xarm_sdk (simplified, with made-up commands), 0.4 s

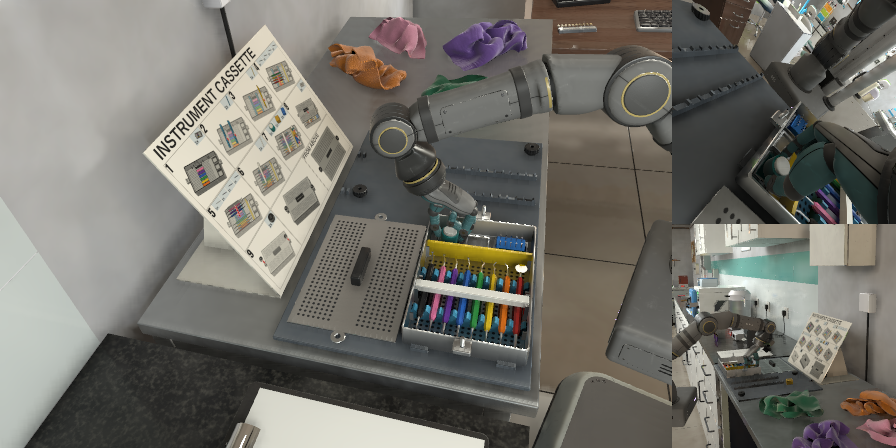R 443 187 32, 10 3 -99, -95 -28 -10, 14, tips 13 21 104, 12 56 106, 6 38 52. Base. Camera 189 779 642, 48 -57 -67, -82 -56 -11
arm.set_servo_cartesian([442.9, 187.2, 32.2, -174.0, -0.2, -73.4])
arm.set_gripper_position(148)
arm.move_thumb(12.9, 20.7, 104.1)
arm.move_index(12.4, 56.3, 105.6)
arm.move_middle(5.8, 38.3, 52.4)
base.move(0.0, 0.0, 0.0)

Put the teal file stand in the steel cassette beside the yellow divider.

arm.set_servo_cartesian([442.7, 187.2, 32.4, -174.0, -0.2, -73.4])
arm.set_gripper_position(185)
arm.move_thumb(12.7, 17.7, 104.4)
arm.move_index(12.2, 59.0, 106.0)
arm.move_middle(5.8, 38.4, 52.3)
base.move(0.1, 0.0, 0.0)
